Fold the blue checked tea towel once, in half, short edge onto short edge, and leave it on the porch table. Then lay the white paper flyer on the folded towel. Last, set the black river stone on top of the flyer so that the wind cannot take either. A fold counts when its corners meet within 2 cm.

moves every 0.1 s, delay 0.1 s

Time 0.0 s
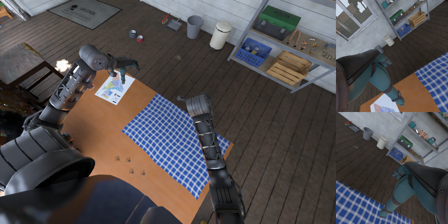C569 R542652319500600501561500579096t515488623i521606624m504606625r487607622e554633217 L450637357500600501439501421096t515512623i521394624m504394625r487393622e377619275

hold
R500497500 L500497500
R500490500e500491500 L500490500e500491500
R500482500e500482500 L500481500e500482500
R500476501e500477500 L500475501e500477501
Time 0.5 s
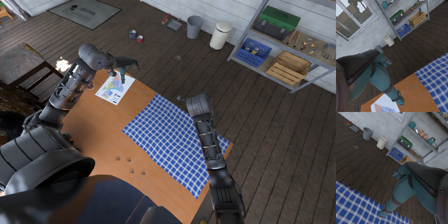C569 R542651319500600501561500579096t515488623i521606624m504606625r487607622e554634217 L450636357500600501439501421096t515512623i521394624m504394625r487393622e377620276

R500475500e500478501 L500475500e500477502
R500476500e500478501 L500477500e500478501
R500481500e500479499 L500482500e500479499
R500489500e500483498 L500489500e500483497
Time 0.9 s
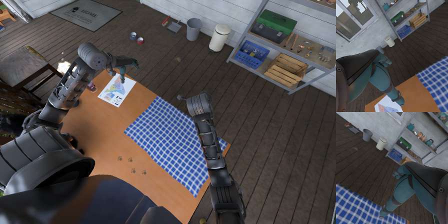C569 R542651319500600501561500579096t515488623i521606624m504606625r487607622e554633217 L450635357500600501439501421096t515512623i521394624m504394625r487393622e377619276

hold
hold
hold
hold
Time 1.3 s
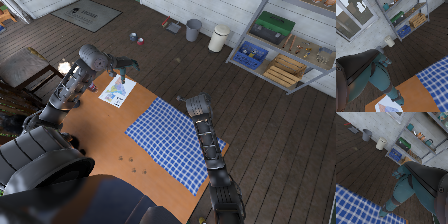C569 R542652319500600500561500579096t515488623i521606624m504606625r487607622e554633216 L450637357500600501439501421096t515512623i521394624m504394625r487393622e377619275

hold
R495511488500497500500t500511501i500489501m500488500r500488500 L515514499500498500500t500489501i500511501m500512500r500512500
R490522476500494500500 L531530497500496500500
R488529469500493500500t500513501i500487501m500488500r500489500 L538537495500495500500t500487501i500513501m500512500r500512500
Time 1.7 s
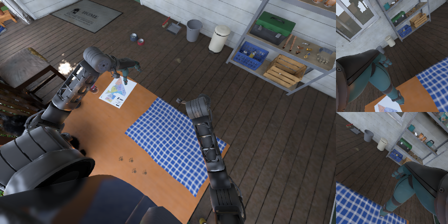C569 R541655316500600501559500581091t515493624i521599626m504600625r488600622e555634214 L454641357500600501440501420091t515507624i521401626m504400625r487399622e378620276

R488528471500493500500t500512500i500489500m500488500r500489500 L538536496500494500500t500488500i500511500m500512500r500512500
R487528472500493500500t500505500i500497500m500498500r500494500 L537536497500494500500t500495500i500503500m500502500r500506500
R488527471500494500500t501519500i500490500m500494500r500494500 L538536496501495500500t501481500i500510500m500506500r500506500
R488528470500494500500t500503500i500499500m500499500r500496500 L538536495501495500500t500497500i500501500m500501500r500503500
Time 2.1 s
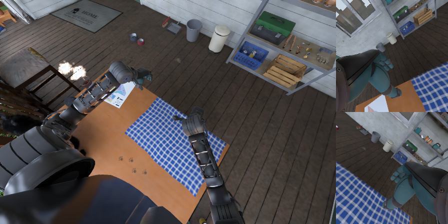C569 R536667304500600501550499586069t515506624i521588626m504590625r488589622e556640201 L470656356500600500447500415068t515494624i521412626m504410625r488412622e386626279

R488528471500493500500t501519498i500489499m500492499 L537536496500495500500t501481498i500511499m500508499
R488527471500493500500t499495500i500500499m500497500e507504470 L537536497500495500500t499505500i500500499m500503500r500502500
R488527471500493500500e508502471 L537536497500495500500
R488528471500493500500i500504500 L537536496501495500500i500496500
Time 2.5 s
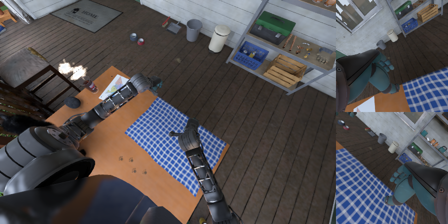C569 R531679291500600501542499591052t515516624i521581625m504584625r488585622e558643187 L486671354500600500454500411052t515484624i521419625m504416625r488415622e399634280

R487528472500493501500t500496500 L537536496501495500500
R487528471500493501500 L537535495500494499500
R488527471500493500500 L537535496500494499500
R489527471500493500500 L537536496501495500500
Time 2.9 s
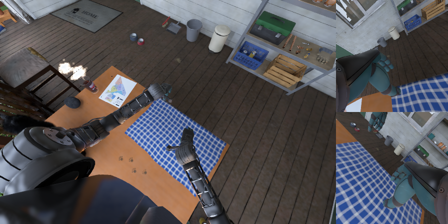C569 R525691279500600501532499595060t515509625i521584625m504585625r488585622e560644175 L502686353501600500461501408060t515491625i521416625m504415625r488415622e415641278

R488528471500493500500 L536536496501495500500
R488528471500494500500 L537535496500495500500
R488526473500494500500e504497482 L534533496500495500500e537500502
R493516483500496500500 L522520498e521498504
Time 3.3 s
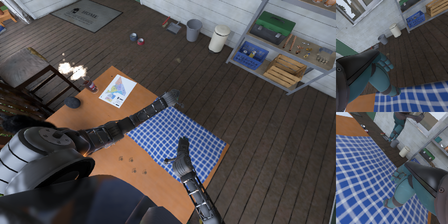C569 R520702267500600501523499597060t515509625i521584625m504585625r488585622e561643164 L518702352500600500468500405060t515491625i521416625m504415625r488415622e433644276

hold
L499500501
hold
hold
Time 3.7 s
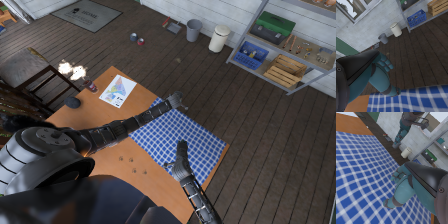C569 R519705264500600501520499598060t515509625i521584625m504585625r488585622e562642162 L522705351500600501470501405060t515491625i521416625m504415625r488415622e438644277

B500497505
B500492514
B500485525
B500479535
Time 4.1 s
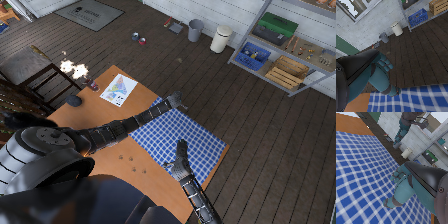C569 R519705264500600501520499598060t515509625i521584625m504585625r488585622e561642162 L521705351500600501470501405060t515491625i521416625m504415625r488415622e438644278

B499474545
B498468553
B497463561
B495459567
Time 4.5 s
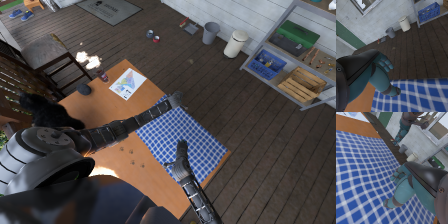C569 R519705264500600501520499598060t515509625i521584625m504585625r488585622e559642161 L521705352500600501470501405060t515491625i521416625m504415625r488415622e438644279

B492456573
B489453577
B486451580
B482451581
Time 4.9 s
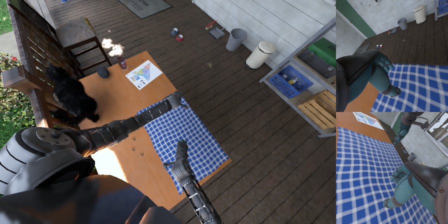C569 R519705264500600501520499598060t515509625i521584625m504585625r488585622e559642162 L521705351501600501470501405060t515491625i521416625m504415625r488415622e439644280

B479452582
B477454581
B476457578
B475462573
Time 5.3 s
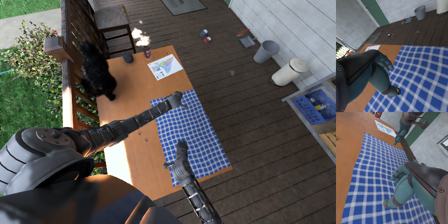C569 R519705264500600501520499598060t515509625i521584625m504585625r488585622e560642162 L522705351501600501470501405060t515491625i521416625m504415625r488415622e439644281

B474467568
B476471562
B478475555
B480481547
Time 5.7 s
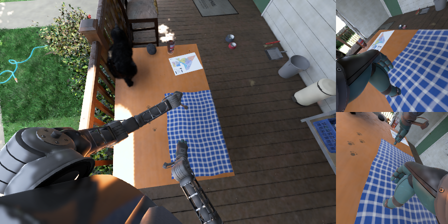C569 R519705264500600501520499598060t515509625i521584625m504585625r488585622e561642162 L521705351500600501470501405060t515491625i521416625m504415625r488415622e439644280

B484486538
B488489528
B492493517
hold
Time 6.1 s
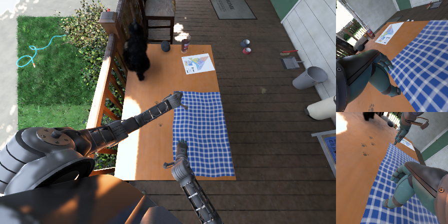C569 R519705264500600501520499598060t515509625i521584625m504585625r488585622e562642162 L522705351501600501470501405060t515491625i521416625m504415625r488415622e438644277

hold
hold
hold
hold
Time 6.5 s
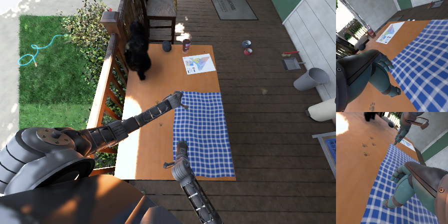C569 R519705264500600501520499598060t515509625i521584625m504585625r488585622e562642162 L522705352500600501470501405060t515491625i521416625m504415625r488415622e438644277

hold
hold
R500515499 L505514499e503497508
R500529499 L509529499e509495512
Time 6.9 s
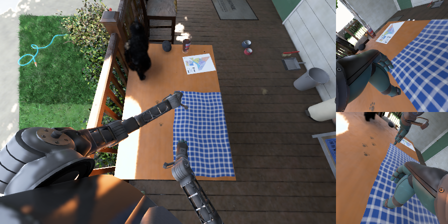C569 R519705264500600501520499598060t515509625i521584625m504585625r488585622e562642162 L522706351501600501470501405060t515491625i521416625m504415625r488415622e438644277

R500534498 L509534500e512494514
R501531499 L508531499e513494510
R501528499 L504527500
R500523500 L502523499
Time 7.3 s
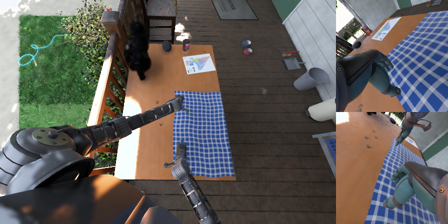C569 R519719264500600501520499598060t515509625i521584625m504585625r488585622e559643163 L526719351500600501470501405060t515491625i521416625m504415625r488415622e443641282

R500519499 L501519499
R500515499 L500515499
R500509500 L500509500
hold
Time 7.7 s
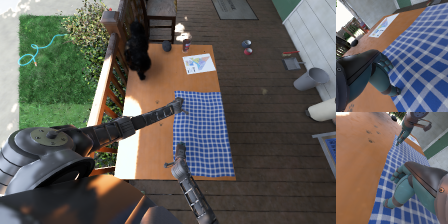C569 R519727263500600501520499598060t515509625i521584625m504585625r488585622e556645164 L526727351501600501470501405061t514492625i521416625m504416625r488415622e448640282

hold
Lt501498499
hold
R501503500
R501505500 Lt501499500
R501505499 Lm500498501
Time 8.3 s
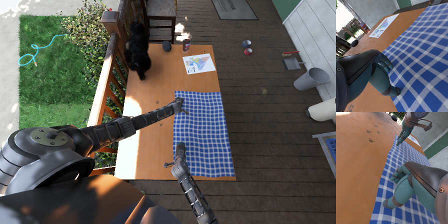C569 R519728264500600501520499598062t515508625i521584625m504585625r488585622e556645165 L526727351501600501470501405059t515490624i521416625m504416625r488415622e448640282

Lt500500501
Rt501502500 Li500500501
Rt501503500
R499504498 L497503498
R493504498 L490503499t500501500m500498501
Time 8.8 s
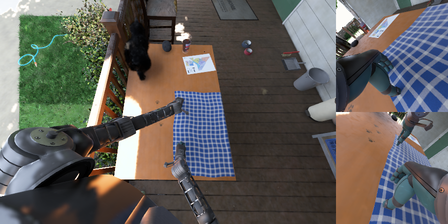C569 R519728264500600501520499598062t515508624i521584625m504584625r488585622e555645165 L526727351501600501470502405059t515490625i521416626m504416625r488415622e448640282

R486504498t501504500 L481504499
R478504498 L472504499i500500499m500498500
R473504498 L467504499t500500499i500498499m500499500r500504500
R472504498t504502500 L466504499t500495500i500501500m500502500r500505500
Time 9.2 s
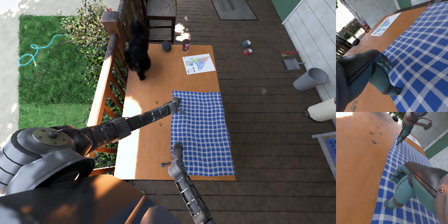C569 R514728264500600501520499598059t513510624i521584625m504585625r488585622e552646165 L519727351501600501470502405060t516490625i521416626m504415625r488415622e442642281

R473504498e485503505 L466504499t500490499i500504500m500505499r500505500
R473504498e485503505 L466504498t500492500m500505500
R474504497t504499500e485503504 L467504499t499496500r500503500
R482504497t504498501 L477503499t498498500i500502500m500503500r500504500
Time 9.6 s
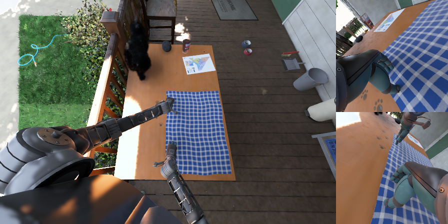C569 R504728264501600501520499598058t514512624i521584625m504586625r488585622e546647167 L507727351501600501470501405050t517483624i521418625m504419625r488420622e431643280

Rt504498501m500498500 Lt498499500i500502500r500504500
Rt504497501 Lt498499500r500503500
Rm500497500 Lm499502500r500502500
R498502496 L497501497t499499500
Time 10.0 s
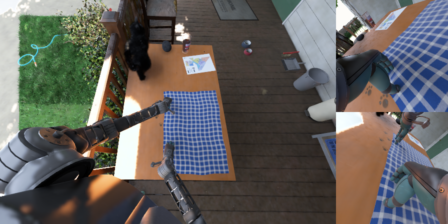C569 R501728264500600501520499598058t515512624i521584625m504585625r488585622e544648168 L504727352501600501470501405049t517484624i521419625m504421625r488425622e426642279

R501491495t504496500 L497490494
R506477495 L498477490r500501500e482498498
R518469496500496500500t499499500m500501500 L500469481500502500500t499506500i500497500m500494500r500491500
R529469494500491500500t497501500 L501471470500505500500t499508500i500496500m500493500r500490500
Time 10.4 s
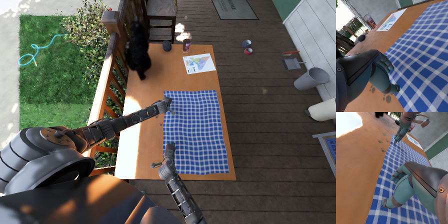C569 R503721263500600501520499598061t519508624i521584625m504583625r488585622e546647166 L503720348500600501470501405047t516483624i521420625m504423625r488426622e423642279

R538474490500488500500 L501476458500506500500i500496500r500491500
R541479488500488500500t498501500e550479488 L501481451500506500500
R544486489500487500500 L500487449500506500500t500501500
R546492489500487500500 L500493448500507500500
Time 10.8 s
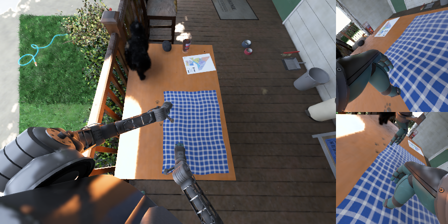C569 R518711259500600501503499600060t516509624i521584625m504584625r488585622e564641160 L503711330501600501462502408060t515491624i521416625m504416625r488416622e412642273

R548497487500487500500 L500498446499507500500e483499481
R548499487500486501500 L500499445499507500500e485499481
R548499488500486501500 L500499446500507500500e487499479
R548499488499486500500 L500500445500507500500e488499478
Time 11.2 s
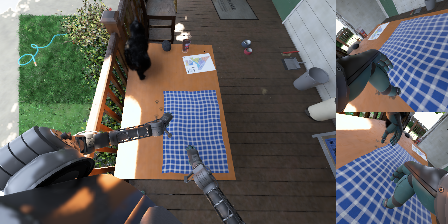C569 R539709254500600502482498598060t515509624i521584625m504584625r488585622e583628156 L503709307501600501453501412060t515491624i521416625m504416625r488416622e404642264

R547500487499486500500 L499500445500506500500e490498479
R547500488500487500500 L499500446500506500500
R543499489500489501500 L500500452499506500500
R537499490500490501500 L500500457499506500500
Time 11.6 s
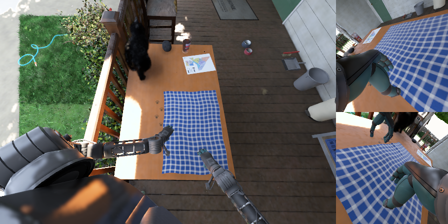C569 R558709249500600502463499593060t515509624i521584625m504584625r488585622e598612157 L503709284501600501445502417060t515491624i521416625m504416625r488416622e400641254

R531499492500491501500 L500499464500505500500
R524500494499493500500 L500499472500503500500
R517500496499494500500 L500500479500502500500
R515500497500496500500e511477523 L500500483500502500500
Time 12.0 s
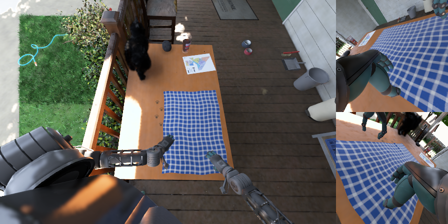C569 R571709245499600501452499588060t515509624i521584625m504584625r488585622e607599164 L503709270501600501440502420060t515491624i521416625m504416625r488416622e398640247

R517500497500497499500e503492502 L500500483500503500500
R517501494499496500500e496507484 L500500482
R515501492499494501500e493512478 L499501479499503501500
R527500492500491500500 L499500468500504501500
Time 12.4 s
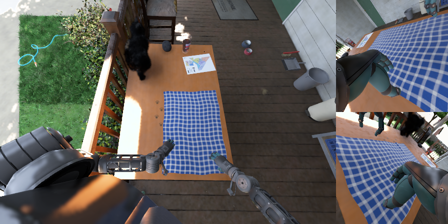C569 R577709244499600501447499585060t515509624i521584625m504584625r488585622e609595166 L503709263501600501437502422060t515491624i521416625m504416625r488416622e397639244

R539499490500489500500 L500499456500505500500e498497485
R546498487500487500500 L500500446500506500500
R545499488500487500500 L500500448500507500500
R529499493500491500500 L500499466
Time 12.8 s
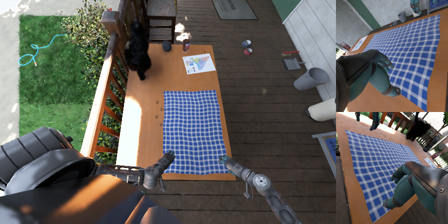C569 R594708239499600501433499575060t515509624i521584625m504584625r488585622e606598159 L503709244501600501431501427060t515491624i521416625m504416625r488416622e397639238

R510500497 L500499487
R501500501500499500500 L499500499
hold
R500500500
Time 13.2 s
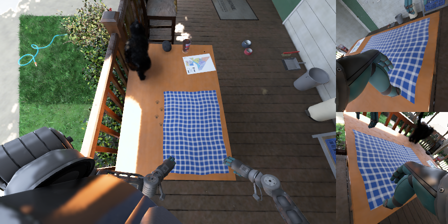C569 R599708238499600501429498571060t515509624i521584625m504584625r488585622e606599159 L503709238501600501430501429060t515491624i521416625m504416625r488416622e397638234

R499502499 L500502500
R497513498 L499512497
R495526496500499500500 L499523493
R494532495e493518511 L498528493500499500500
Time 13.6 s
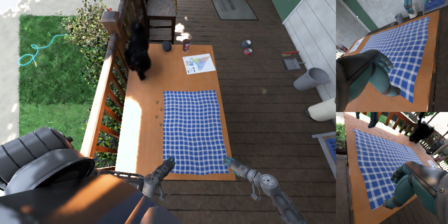C569 R598712237499600501429499571060t515509624i521584625m504584625r488585622e605601160 L503712237501600501430501429060t515491624i521416625m504416625r488416622e397638234

R496530497 L498528494
R498525499 L499525497
R498522498 L500521498
R499518499 L500517499
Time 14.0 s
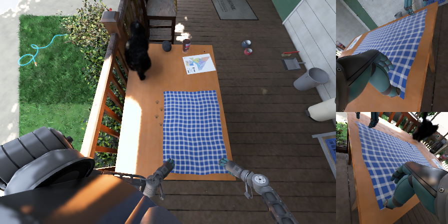C569 R597724236499600501429498570060t515509624i521584625m504584625r488585622e602609164 L502723235501600501430501428060t515491624i521416625m504416625r488416622e401640233

R500515499 L500515500
R500509500 L500509500
R500505499500499499500t499501500 L499504500
Lt501498500m501499501
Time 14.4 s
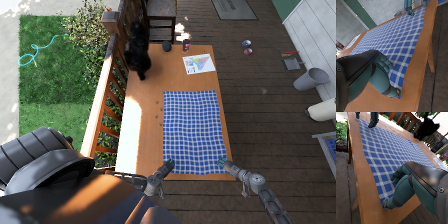C569 R597728236499600501429499570061t516509624i521584625m504584625r488585622e600613166 L503728235501600501430502428061t514492624i521417625m504416625r488416622e403641233

Rt498501500
Rt498506500i500495500m500496500r500495500 Lt501494500i500505500m500504501r500505500
Rm500495500 L499505500
R499505499i500494500r500495500 L500506500i500505500m500505500r500505500
R497505498i500495500m500495500r500495500 L499506499t501494500i500505500m500505500r500505500
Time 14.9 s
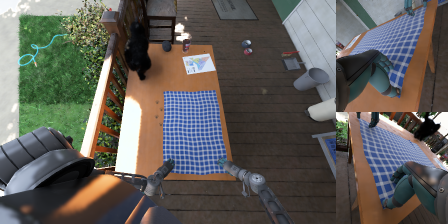C569 R597728237499600501428499570058t517509624i521582625m504582625r488581622e600613166 L503727235501600501430502428057t514491624i521420625m503419625r488420622e403641233

R497505498i500495500r500495500 L499506498i500505500m501505500r500505500e503502504
R497505497i500495500m500496500r500495500 L499506498r500505500
R496505497t499501500i500495500m500496500r500495500 L499506498t502499500i500505500m500504500r500505500
R496505497m500496500r500495500 L499506498m500504500r500506500
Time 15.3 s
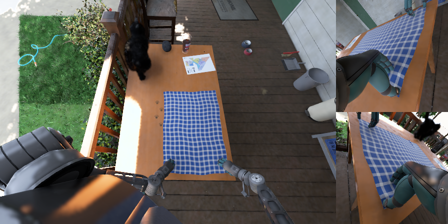C569 R596728237500600501428499570054t515510624i521580625m504578625r488576622e600613166 L504728235501600501430502428051t513489624i520423625m504423625r488425622e404641234

R495505497t500501500i500495500m500496500r500495500 L499506498m500504500r500506500
Ri500501500m500496500r500495500 L499506498i501501501m500504501r500506500
R495505496m500496500r500494500 L499506498i501498501m500504501r500506500
Rm500496500r500494500 L499506497m500504501r500506500
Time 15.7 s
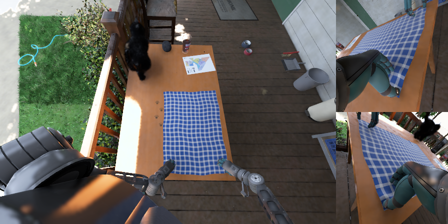C569 R595728237500600501428499570053t514507624i521576625m504573625r488570622e599613166 L505727235501600502430502428049t513491624i520426625m504427625r488432622e405641233

R495505496m500496500r500494500 L499506497m500505500r500506500
R495505496m500496500r500494500 L499506497m500505500r500506500
R494505496m500496500r500494500 L499506498m500505500r500506500
R494505496m500496500r500494500 L499506498m500505500r500506500
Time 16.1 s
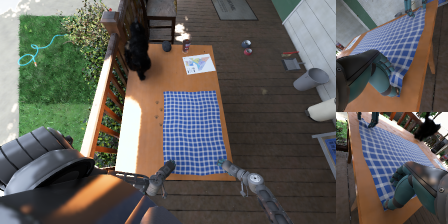C569 R595728237500600501428499570052t513507624i521577625m504571625r488562622e599613166 L506727235502600502430502428046t514490624i520427625m504431625r488439622e405642233

R494505496m500496501r500494500 L499506498m500505500r500506500
Rt503519499i500493500m500497500r500510500 L499506498m500505500r500506500
R495505496t504536494i500483497m500493498 L499506498t501491500i501502500m500501500r500498500
Rt506550485i500474493m501489495r500509500 Lt503473497i500512498m501505498r500490499
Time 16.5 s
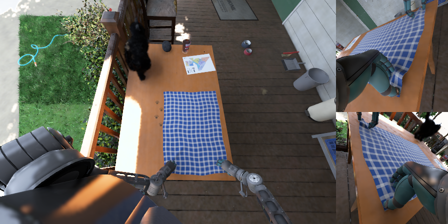C569 R594728237500600501428499570043t514513624i521574625m504566625r487561622e600612165 L507727235502600502430502428043t514490624i520428625m504436625r488447622e406642233

Rt505542484i499475492m501486495r500498500 Lt504457489i500520494m501510496
Rt503524489i499481494m500487497r500492500 Lt506454484i499524492m501514495r500495500
Rt502516493m500488498r500492500 Lt504468486i499521493m500513496r500503500
Rt503518491i500482494m500488497r500493500 Lt502481491i500519494m500512497r500507500
